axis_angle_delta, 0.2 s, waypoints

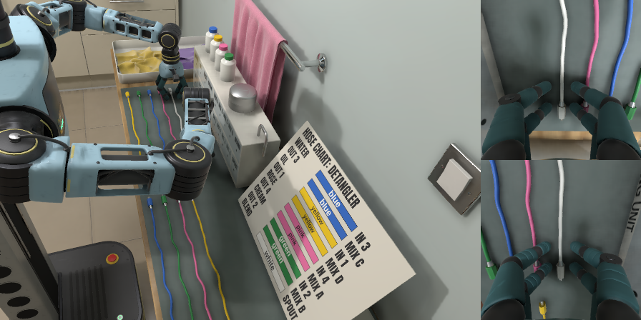R 441 37 807, 0 0 -100, 100 -3 0, 27, tips 19 -22 131, 19 21 131, -19 21 131, -19 -22 131. L 451 394 808, 0 0 -100, -100 2 0, 27, tips 19 22 131, 19 -22 131, -19 -22 131, -19 22 131. Base. Camera 224 -723 1590, 31 65 -69, 93 -34 10

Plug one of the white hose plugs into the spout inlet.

right position: 0.0 0.0 0.0; rotation: 0.13 -0.11 0.99 0.5; gripper: 2.4; thumb: 0.0 0.2 0.0; index: 0.0 -0.2 0.0; middle: 0.0 -0.2 0.0; ring: 0.0 0.2 0.0
left position: 0.0 0.0 0.0; rotation: 0.05 1.00 0.00 0.4; gripper: 2.8; thumb: 0.0 0.0 0.0; index: 0.0 0.0 0.0; middle: 0.0 0.0 0.0; ring: 0.0 -0.1 0.0
base: 0.1 0.0 0.0
